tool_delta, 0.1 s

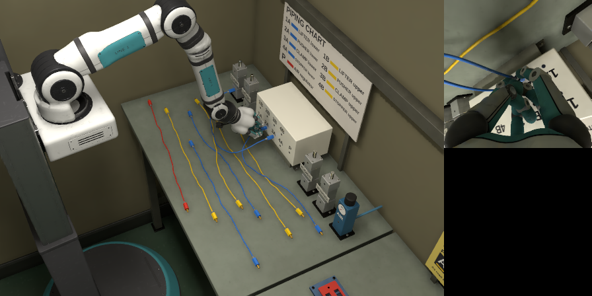R 135 1328 1347, 64 71 31, 64 -71 31, 22, tips 0 32 91, 11 -8 147, -3 -10 125, 8 -13 107, -10 -8 147. Base. Camera 1398, 0 73 68, 100 0 0

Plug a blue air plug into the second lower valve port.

R500502501499500500508t500497508i511510500m491494486r505497487l489510500 B500500500
